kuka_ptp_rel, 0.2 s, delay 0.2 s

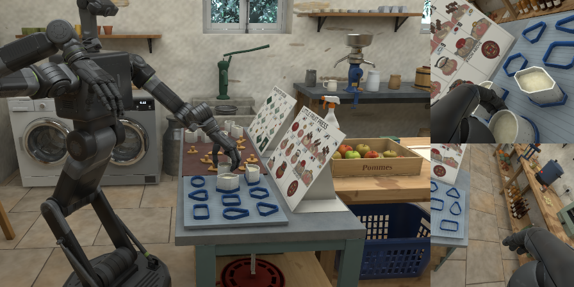R joints 138 84 -107 123 -93 84 -141, 371 -361 362, 0 0 -100, 100 0 0, 96, tips 15 -12 123, 21 106 124, 4 106 125, -13 107 122, -28 104 102. L joints 46 14 -51 89 14 -85 48, 551 58 72, 1 3 -100, -100 -2 -1, 49, tips 15 -14 124, 24 -78 125, 6 -78 126, -10 -43 56, -22 -42 51. Torso joints 379. Base. Camera 1076 -1095 587, -42 85 -32, 90 44 0

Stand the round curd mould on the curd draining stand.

L: PTP_REL {A1 -0.06, A2 -0.05, A3 -0.04, A4 -0.21, A5 -0.08, A6 0.22, A7 0.01}
L: GRIP(34.3)
